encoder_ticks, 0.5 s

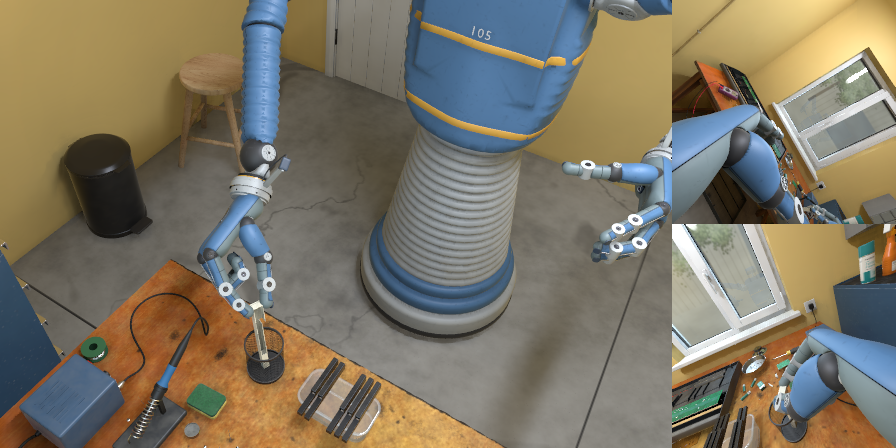R joints 93 17 44 60 -7 13 17, 1003 -81 182, 35 72 -60, 90 -43 1, 5, tips 28 53 198, 30 96 200, 11 72 101, -19 69 90. L joints 137 48 -28 136 -63 84 75, 541 408 352, 64 -76 -3, -76 -64 11, 154, tips 26 17 196, 37 -167 199, 7 -168 200, -22 -169 194. Torso joints 329. Camera 1557 406 1190, -60 -34 -73, -53 85 4
3106,2239,2551,2732,1973,2194,2244,5,28,53,198,30,96,200,11,72,101,-19,69,90,3610,2595,1735,3597,1334,3000,2900,154,26,17,196,37,-167,199,7,-168,200,-22,-169,194,329

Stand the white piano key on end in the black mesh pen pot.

3106,2238,2551,2732,1973,2194,2244,19,27,44,198,29,106,200,11,73,108,-19,67,98,3610,2595,1735,3597,1334,3000,2901,154,26,17,196,37,-167,199,7,-168,200,-22,-169,194,329
